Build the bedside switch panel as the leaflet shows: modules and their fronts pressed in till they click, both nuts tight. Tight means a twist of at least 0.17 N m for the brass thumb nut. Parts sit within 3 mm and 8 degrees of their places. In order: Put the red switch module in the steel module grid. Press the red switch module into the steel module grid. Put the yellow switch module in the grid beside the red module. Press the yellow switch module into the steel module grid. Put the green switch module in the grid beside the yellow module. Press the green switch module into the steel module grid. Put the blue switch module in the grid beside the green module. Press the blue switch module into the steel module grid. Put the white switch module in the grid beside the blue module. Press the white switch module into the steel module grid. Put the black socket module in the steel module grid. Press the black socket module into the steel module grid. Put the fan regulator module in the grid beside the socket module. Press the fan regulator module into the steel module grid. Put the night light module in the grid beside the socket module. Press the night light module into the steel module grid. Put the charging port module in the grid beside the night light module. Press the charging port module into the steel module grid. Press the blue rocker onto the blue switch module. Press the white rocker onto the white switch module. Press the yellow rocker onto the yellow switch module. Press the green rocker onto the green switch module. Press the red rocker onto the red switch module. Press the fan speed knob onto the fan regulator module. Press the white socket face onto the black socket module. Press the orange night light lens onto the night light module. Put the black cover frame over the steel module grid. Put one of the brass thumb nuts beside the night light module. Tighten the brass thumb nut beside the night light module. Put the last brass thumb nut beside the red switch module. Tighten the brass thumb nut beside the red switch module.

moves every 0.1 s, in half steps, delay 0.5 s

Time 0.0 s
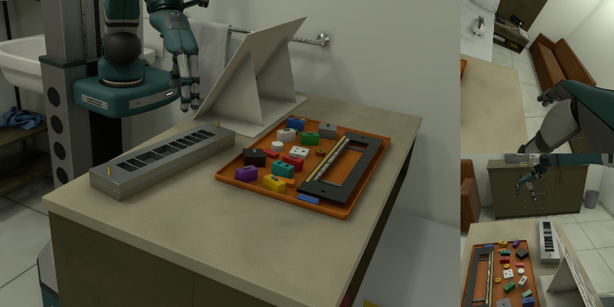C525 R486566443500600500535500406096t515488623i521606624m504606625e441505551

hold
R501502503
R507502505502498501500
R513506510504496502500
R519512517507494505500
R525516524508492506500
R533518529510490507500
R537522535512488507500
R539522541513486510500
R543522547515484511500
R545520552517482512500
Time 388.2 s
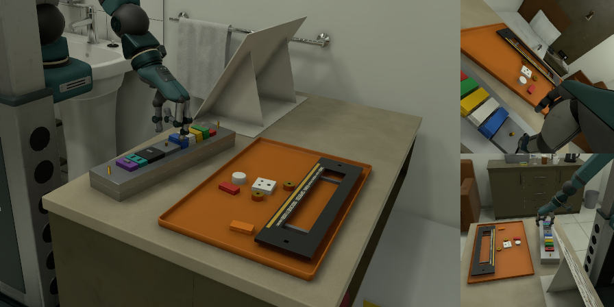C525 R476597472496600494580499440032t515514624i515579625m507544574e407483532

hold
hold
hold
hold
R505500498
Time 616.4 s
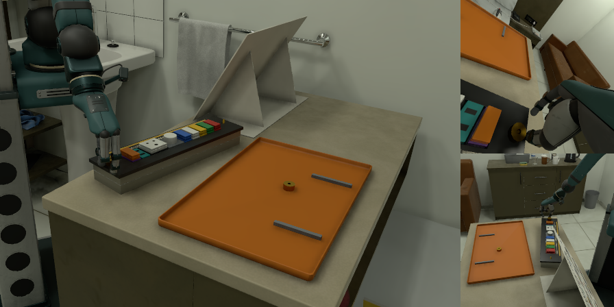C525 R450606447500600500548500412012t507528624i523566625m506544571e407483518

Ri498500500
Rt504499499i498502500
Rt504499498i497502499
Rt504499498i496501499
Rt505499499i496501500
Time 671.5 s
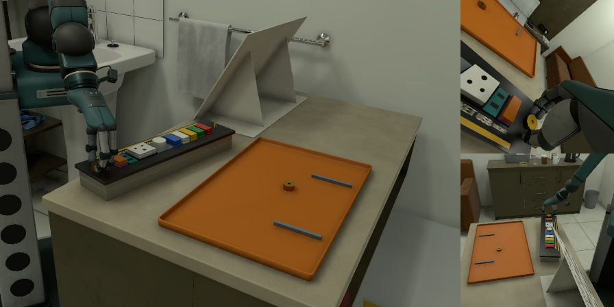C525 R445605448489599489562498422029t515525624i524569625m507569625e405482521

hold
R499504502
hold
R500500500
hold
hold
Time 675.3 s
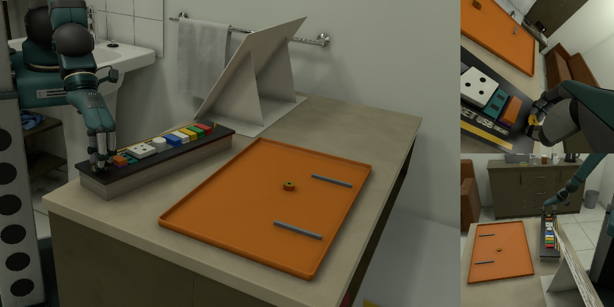C525 R445605449491599492559498419016t514533624i525564625m506564625e406482521

R498498499502510494500
R499500497502508494500
R499500497502506496500
Rt510531486
R498500499501504498500
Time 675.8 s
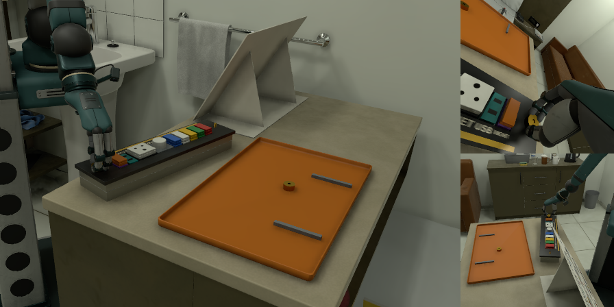C525 R445605449496600495552498415015t513534623i525563625m506564625e405482520

R498500499501504498500
R498500499501504498500
R498500499503504499500t511531485
R498500499503504499500
R498500499501504498500
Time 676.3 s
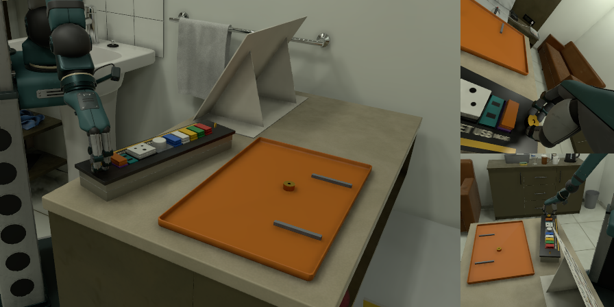C525 R445605449499600497547498412015t512534623i525563625m506564625e405482520

R498500499502504496500
R499500497502506496500t512531485i496483493
hold
R499500497501504498500
R500500500500500500500
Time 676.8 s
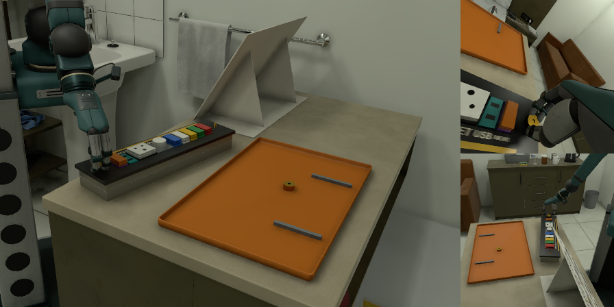C525 R445605449501600499545498411015t512534623i525563625m506564625e405482520

hold
hold
hold
Rt503529486
hold
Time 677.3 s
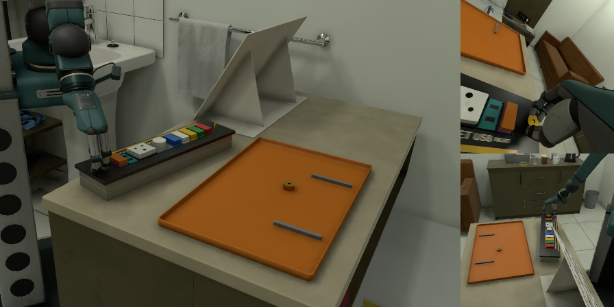C525 R445605449502600499542498409015t513533623i525563625m506564625e405482520

Rt501529487
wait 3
Rt500529486
hold
Rt499529487i497485494
hold
hold
Rt498529486
Rt499515494i498492497m500492497
Rt501500500i500499500m500499500
R497500501t500498500i500502500m500502500
Rt500496500i500504500m500504500
Rt498490500i500508500m500508500
Rt496489500i500509500m501509500
Rt496493500i500505500m501504500
Ri500501500m501499500
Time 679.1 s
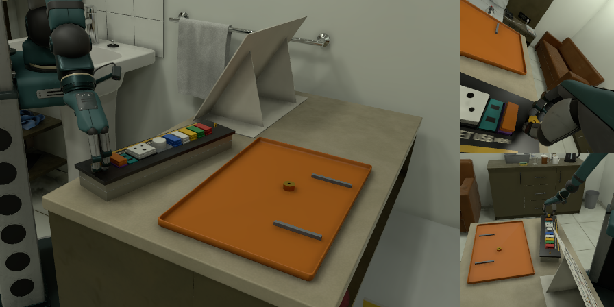C525 R445605449502600499543498410015t521534624i524563625m505564625e405482520

R500492500t498499500
R500478500t498500501
R498466499t499500501
R500462500
R499472502
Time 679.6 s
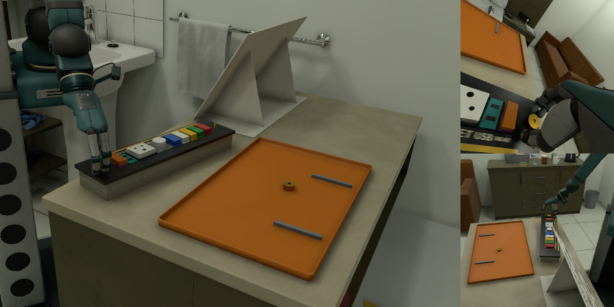C525 R445605449502600499542498409035t518523624i524573625m506574625e405482520

R499486502
hold
hold
hold
Rt499499500i499501501m500499500
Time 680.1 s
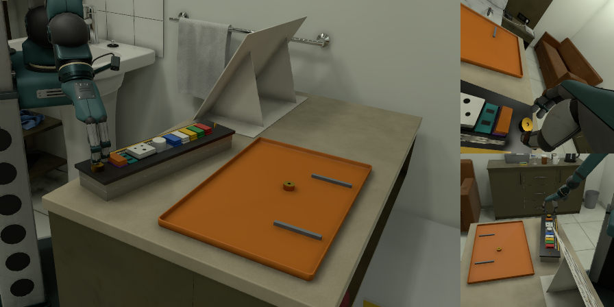C525 R445599449502600499542498409034t515522625i524572625m507572625e403480525

Rt499492501i498510502m499491496
Rt499480502i496520502m498479480
Rt500471499i495528498m499474461
Rt501474497i495522497m501483461
Ri495513497
Rm501499490
Rm500500495
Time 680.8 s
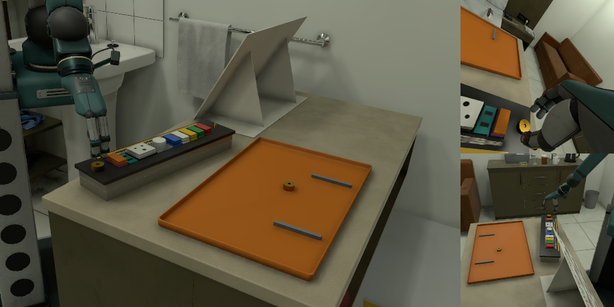C525 R445598449502600499542498409037t515520625i523575626m506569624e402480526

Rm500501496
R503500499t500516501i500489501
R505500498i500487501
R510500498500498500500t500514500i500487500
R515502500t500512500i500489500
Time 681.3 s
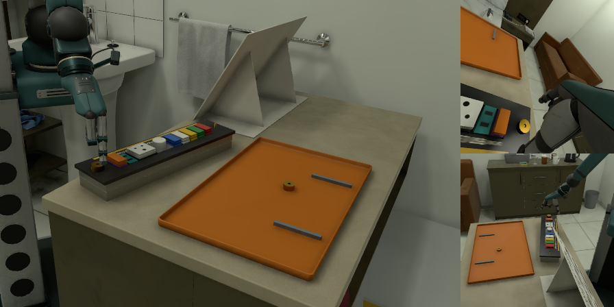C525 R445598449502600499542498409071t515488623i516605624m506543579e402480526

R522504500500496500500t500514500i500487500
R528504501500496500500t500514500i500487500
R534502501501494498500t500511500i500488500
R537500505501494498500t500505500i500493500
R543498505501492498500t500506499i500492499m500499498
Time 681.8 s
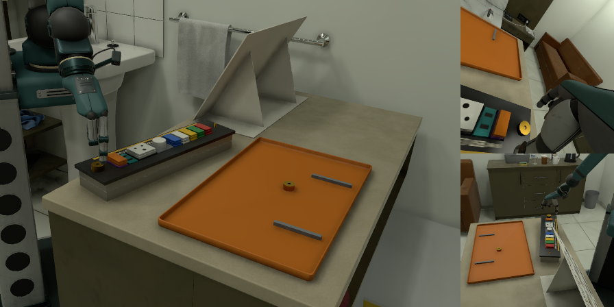C525 R446598449502600499543498410049t515504624i516591625m506544575e402480526

R550498506501492498500t500501500i500496500m500499500
R556500506503492499500t500502500i499498500
R560500508501490498500t501510498i501490498m500500499
R563502510501490498500t500502500i499500500m500501500
R566502508501488498500t500507499i501493499m500501499
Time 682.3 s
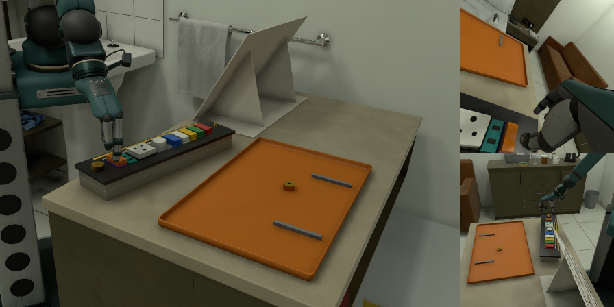C525 R453598449503600500547498412023t515521624i516573625m506544575e405481524

R568502509500488500500t499496501i499505501m500500501
R570502510500488500500m500500501
R571504511501488498500
R573502512500488500500
R576500511500488500500
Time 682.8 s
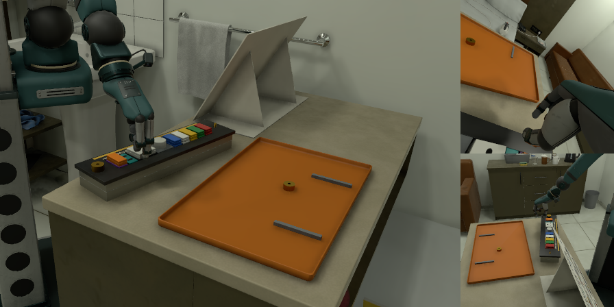C525 R468598451504600501554499416011t516528623i516565624m506543573e411483522

R579502510500488500500
R579502508500488500500
R577500507500488500500
R575500508498488499500
R576508511497486501500
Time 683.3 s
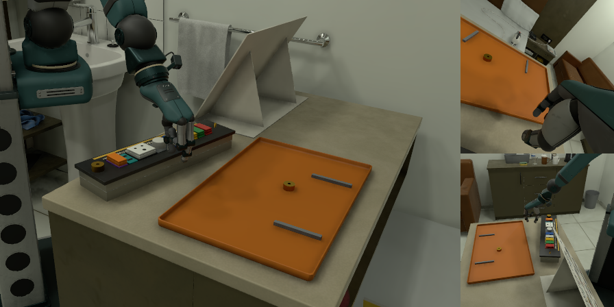C525 R486599453504600502564499423017t515525624i515569625m506544574e419486519

R573514512499488502500
R570516510500490500500
R565516510498490499500
R564518508498490499500
R560518506498490499500
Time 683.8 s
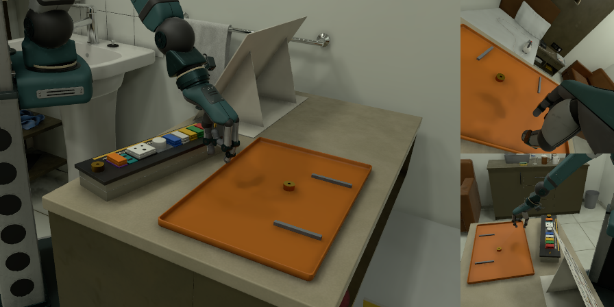C525 R506599454503600503572500430017t515524624i515569625m506544574e429492516

R554518506497492501500
R548516505497492501500
R546514504498492499500
R542512505498494499500
R534510506498494499500
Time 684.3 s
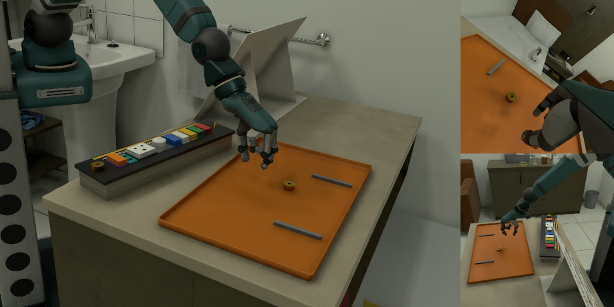C525 R524603457501600502579500438017t515524624i515569625m506544574e440501513

R528508505
R523506503500496500500
R516504503
R510502502
R506500502
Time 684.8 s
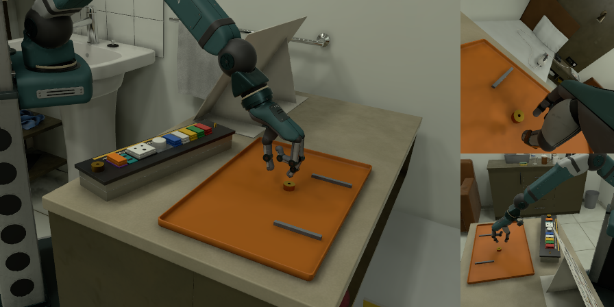C525 R537608458500600501583500444017t515524624i515569625m506544574e447509512

hold
hold
hold
hold
R497504501
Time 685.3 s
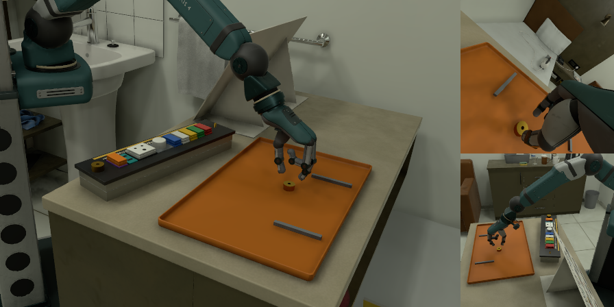C525 R542609458500600500585500447017t515524624i515569625m506544574e451513512

R497508501498498499500
R497510501
R497510503500500500500
R497510503
R499512502
R499512502
R500512500
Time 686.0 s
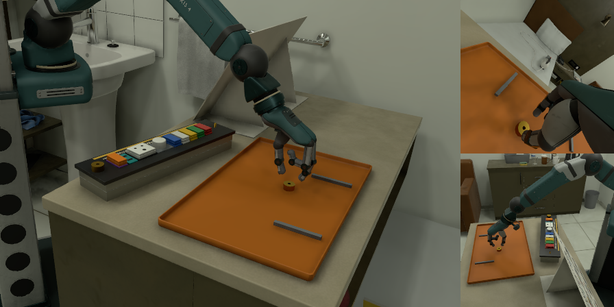C525 R542610459500600500585500447017t515524624i515569625m506544574e451513512

R498512499
R500510500
R500508500
R500506500
hold
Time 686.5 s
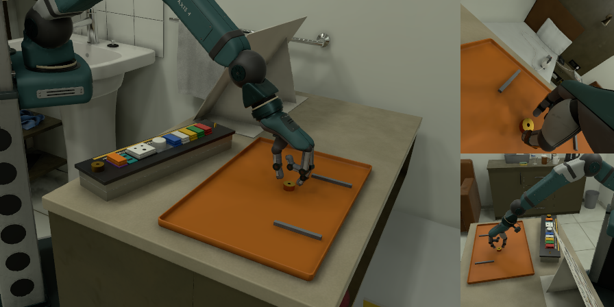C525 R542613459500600500585500447017t515524624i515569625m506544574e451514511

R500504500
hold
R500502500
R500502500
hold
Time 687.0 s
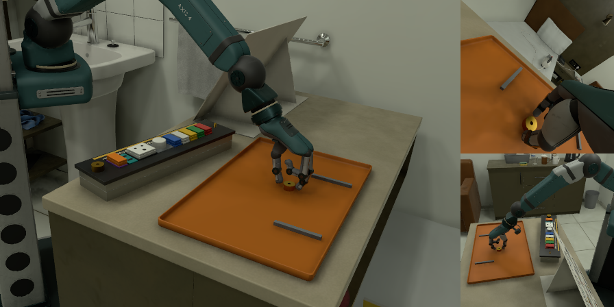C525 R542616459500600500585500447017t515524624i515569625m506544574e452516511

R499502502
R499502502
R500504500
R501506498
R500500500
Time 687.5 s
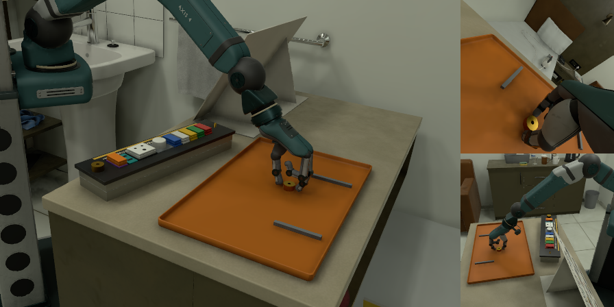C525 R542616459500600500585500447017t515524624i515569625m506544574e452516511

hold
hold
hold
hold
hold
Rt500505500i500496500
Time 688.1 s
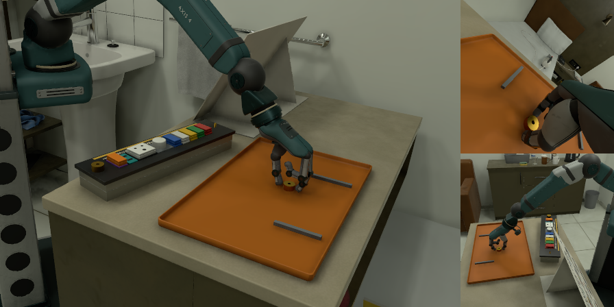C525 R542617459500600500585500447017t515524624i515569625m506544574e452516511

R501500498
Rt500505500i500495500
R500500500t500504500i500495500
Rt500501500i500499500
Rt501505498i501494498m500500499
Rt501510497i502489497m500500497
Rt501512496i502487496
Rt501512497m500500497
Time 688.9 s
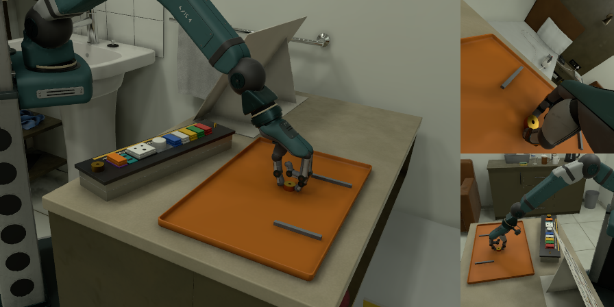C525 R542616459500600500585500447012t515528624i515566626m506544574e452516511

Rm500500497
Rm500500497
Rt502512497m500500497
hold
Rm500500497
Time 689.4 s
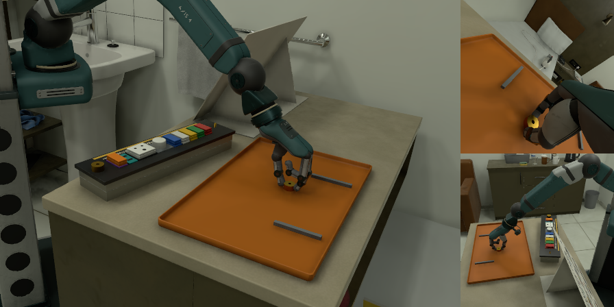C525 R542617459500600500585500447009t515530624i516564625m506544572e452516511

R500496500
R500492500m500500497
R498486499
R497480501
R499472502m500501498
R498466504
